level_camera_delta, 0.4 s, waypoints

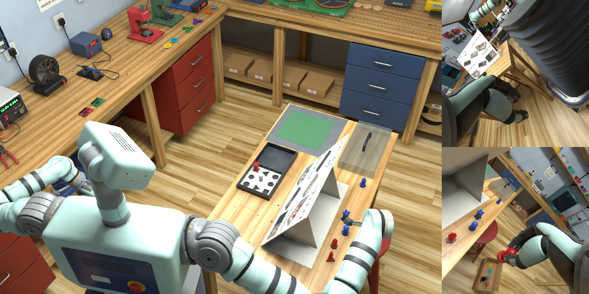R 413 1138 767, 0 100 0, 61 0 79, 14, tips 13 25 105, 18 51 105, 3 52 105. L -527 1208 980, 0 100 0, -97 0 23, 26, tips 12 -20 105, 18 -59 106, 4 -58 105. Base. Camera 1320, -4 69 72, 100 6 0

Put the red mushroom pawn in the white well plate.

R467402534500491500486t500508498i500497498m500497499 L500500500500500500501t500500500i500500500m500500500 B500500500
